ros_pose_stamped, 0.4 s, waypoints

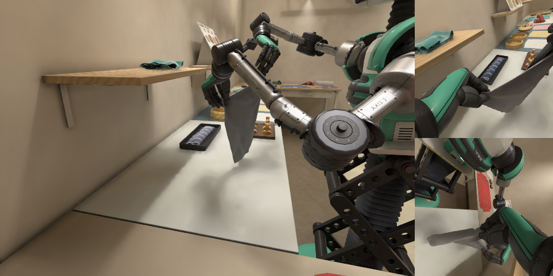R 413 -28 358, 26 36 -90, -81 59 1, 0, tips 14 41 124, 21 50 125, 5 49 126, -12 47 122, -28 49 109. L 513 119 268, -15 -42 -90, -83 55 -12, 0, tips 15 -40 125, 22 -50 126, 4 -48 126, -13 -47 122, -28 -49 109. Base. Camera 288 868 406, 34 -88 -33, -93 -36 0
right_pose: {position: {x: 0.4130, y: -0.0280, z: 0.3583}, orientation: {x: -0.439, y: 0.870, z: 0.105, w: 0.200}}
right_gripper: {position: 0.0000}
right_thumb: {thumb_x: 0.0135, thumb_y: 0.0414, thumb_z: 0.1244}
right_index: {index_x: 0.0205, index_y: 0.0498, index_z: 0.1254}
right_middle: {middle_x: 0.0047, middle_y: 0.0492, middle_z: 0.1260}
right_ring: {ring_x: -0.0123, ring_y: 0.0474, ring_z: 0.1218}
right_little: {little_x: -0.0279, little_y: 0.0490, little_z: 0.1089}
left_pose: {position: {x: 0.5133, y: 0.1193, z: 0.2679}, orientation: {x: 0.447, y: -0.865, z: 0.155, w: 0.167}}
left_gripper: {position: 0.0000}
left_thumb: {thumb_x: 0.0152, thumb_y: -0.0396, thumb_z: 0.1249}
left_index: {index_x: 0.0225, index_y: -0.0501, index_z: 0.1256}
left_middle: {middle_x: 0.0044, middle_y: -0.0477, middle_z: 0.1256}
left_ring: {ring_x: -0.0127, ring_y: -0.0472, ring_z: 0.1216}
left_little: {little_x: -0.0280, little_y: -0.0491, little_z: 0.1094}
base: {forward: 0.0000, left: 0.0000, turn_left: 0.000}

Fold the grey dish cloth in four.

right_pose: {position: {x: 0.4099, y: -0.0175, z: 0.3285}, orientation: {x: -0.420, y: 0.857, z: 0.133, w: 0.267}}
right_gripper: {position: 0.0006}
right_thumb: {thumb_x: 0.0172, thumb_y: 0.0619, thumb_z: 0.1156}
right_index: {index_x: 0.0194, index_y: 0.0366, index_z: 0.1197}
right_middle: {middle_x: 0.0047, middle_y: 0.0419, middle_z: 0.1220}
right_ring: {ring_x: -0.0123, ring_y: 0.0473, ring_z: 0.1218}
left_pose: {position: {x: 0.5263, y: 0.1388, z: 0.2787}, orientation: {x: 0.442, y: -0.885, z: 0.129, w: 0.069}}
left_gripper: {position: 0.0001}
left_thumb: {thumb_x: 0.0175, thumb_y: -0.0621, thumb_z: 0.1157}
left_index: {index_x: 0.0197, index_y: -0.0366, index_z: 0.1197}
left_middle: {middle_x: 0.0042, middle_y: -0.0416, middle_z: 0.1218}
left_ring: {ring_x: -0.0127, ring_y: -0.0471, ring_z: 0.1216}
left_little: {little_x: -0.0279, little_y: -0.0496, little_z: 0.1093}
base: {forward: 0.0001, left: 0.0000, turn_left: 0.000}
